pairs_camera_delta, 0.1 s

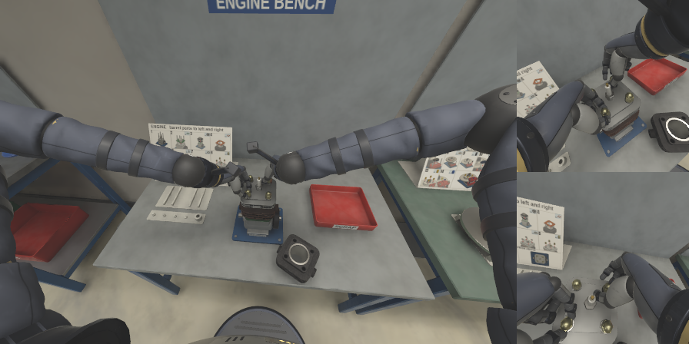R 24 18 596, -38 54 75, 34 -67 66, 13, tips 15 27 124, 15 66 125, 6 43 75, -10 40 66, -22 39 60. L -35 66 553, 39 73 57, -31 68 -66, 3, tips 13 -33 124, 16 -58 125, 6 -44 68, -9 -40 60, -21 -39 55. Base. Head 5 46. Camera 705, 0 -70 -72

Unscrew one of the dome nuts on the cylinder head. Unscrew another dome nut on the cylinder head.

R: position x=+0 y=+0 z=+0 grip=-1 thumb thumb_x=-1 thumb_y=+0 thumb_z=+0 index index_x=+0 index_y=+0 index_z=+0 middle middle_x=+0 middle_y=+0 middle_z=+0 ring ring_x=+0 ring_y=+0 ring_z=+0 little little_x=+0 little_y=+0 little_z=+0 | L: position x=-1 y=+0 z=+1 rotation rx=+0.0 ry=-9.0 rz=-9.3 grip=-3 thumb thumb_x=+7 thumb_y=-37 thumb_z=-20 index index_x=+8 index_y=+37 index_z=-22 middle middle_x=+0 middle_y=+0 middle_z=-3 ring ring_x=+0 ring_y=-1 ring_z=-3 little little_x=+0 little_y=+0 little_z=-1 | base forward=+0 left=+0 turn_left=+0.0
